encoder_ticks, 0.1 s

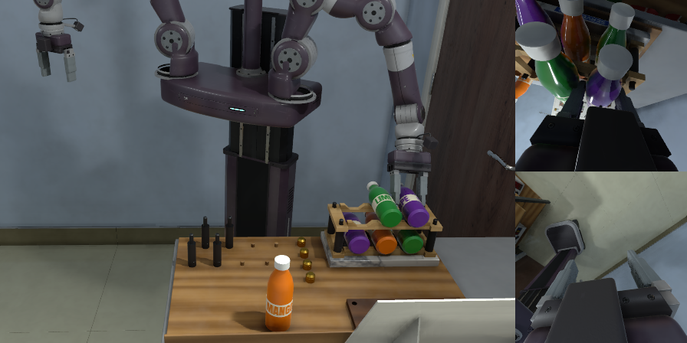R joints 65 18 9 112 0 41 -65, 213 -512 317, 0 0 -100, 0 -100 0, 94. L joints 100 11 77 74 -102 -35 -139, 124 546 146, 53 24 -82, -52 85 -8, 55. Torso joints 881. Base. Camera 1273 692 752, -80 -40 -44, -46 89 4
2784,2257,2146,3319,2048,2519,1312,94,3184,2169,2919,2893,886,1651,462,55,881,0,0,2048

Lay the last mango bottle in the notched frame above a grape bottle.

2784,2258,2146,3318,2048,2519,1312,94,3184,2160,2913,2904,880,1650,469,55,881,0,0,2048
